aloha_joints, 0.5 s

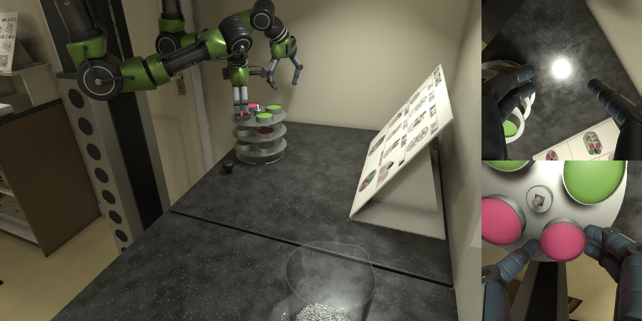R joints -37 0 106 38 -95 109, 352 69 1018, 1 -1 -100, 43 -90 1, 49, tips 0 -33 145, 12 33 147, -12 33 147. L joints 6 -14 124 -24 -78 -143, 410 299 1045, 0 0 -100, 71 70 0, 60, tips 0 39 145, 12 -38 146, -12 -38 147. Torso joints 816. Base. Camera 771 -762 1353, -41 78 -48, 90 43 -7
[0.101, -0.245, 2.173, -0.425, -1.365, -2.497, 0.48, 0.000, 0.039, 0.145, 0.012, -0.038, 0.146, -0.012, -0.038, 0.147, -0.651, -0.003, 1.858, 0.670, -1.660, 1.904, 0.39, 0.000, -0.033, 0.145, 0.012, 0.033, 0.147, -0.012, 0.033, 0.147, 0.816, 0.000, 0.000, 0.000]

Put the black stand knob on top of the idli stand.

[0.101, -0.245, 2.173, -0.425, -1.365, -2.497, 0.48, 0.000, 0.039, 0.145, 0.012, -0.038, 0.146, -0.012, -0.039, 0.147, -0.651, -0.003, 1.857, 0.669, -1.660, 1.904, 0.48, 0.000, -0.040, 0.145, 0.012, 0.038, 0.147, -0.012, 0.039, 0.147, 0.816, 0.000, 0.000, 0.000]
